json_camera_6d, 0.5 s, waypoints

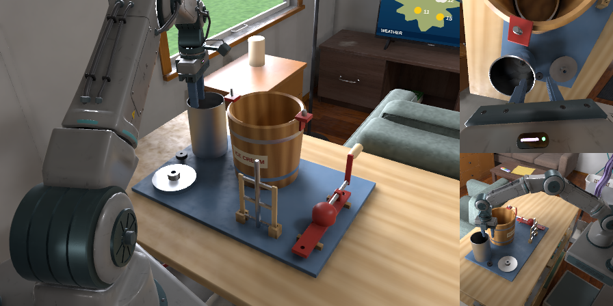R -87 -146 1113, 5 83 55, -26 54 -80, 40. Base. Camera 705, -5 -83 -56
{"arm": {"position": [-0.087, -0.146, 1.113], "rotation": [0.965, 0.104, -0.241, -0.258, 0.542, -0.800], "gripper": 0.040}, "base": [0.000, 0.000, 0.000]}

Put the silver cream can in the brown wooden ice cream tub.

{"arm": {"position": [-0.087, -0.103, 1.148], "rotation": [0.965, 0.101, -0.243, -0.258, 0.550, -0.794], "gripper": 0.040}, "base": [0.000, 0.000, 0.000]}
